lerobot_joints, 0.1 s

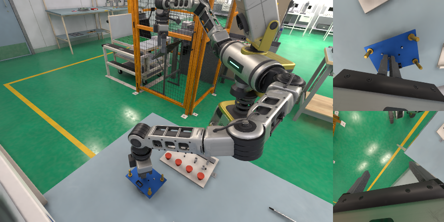R joints -19 126 35 105 -55 92 -148, 377 -318 359, 0 0 -100, 0 100 0, 110. L joints 84 36 -102 68 -88 74 -143, 546 255 63, 0 0 -100, -10 100 0, 7. Torso joints 476. Base. Camera 565 616 647, -20 -76 -61, -98 21 6
{"right_j1.pos": -19.1, "right_j2.pos": 125.6, "right_j3.pos": 35.5, "right_j4.pos": 104.9, "right_j5.pos": -54.7, "right_j6.pos": 91.8, "right_j7.pos": -147.6, "right_grip.pos": 100, "left_j1.pos": 84.2, "left_j2.pos": 36.3, "left_j3.pos": -101.9, "left_j4.pos": 67.6, "left_j5.pos": -88.4, "left_j6.pos": 74.1, "left_j7.pos": -143.0, "left_grip.pos": 7, "t1.pos": 476.2, "forward.pos": 0.0, "left.pos": 0.0, "turn_left.pos": 0.0}

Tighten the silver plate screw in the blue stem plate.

{"right_j1.pos": -19.1, "right_j2.pos": 125.7, "right_j3.pos": 35.6, "right_j4.pos": 104.7, "right_j5.pos": -54.6, "right_j6.pos": 92.0, "right_j7.pos": -147.6, "right_grip.pos": 100, "left_j1.pos": 85.5, "left_j2.pos": 36.0, "left_j3.pos": -104.4, "left_j4.pos": 67.6, "left_j5.pos": -86.7, "left_j6.pos": 73.0, "left_j7.pos": -161.2, "left_grip.pos": 0, "t1.pos": 474.9, "forward.pos": 0.0, "left.pos": 0.0, "turn_left.pos": 0.0}
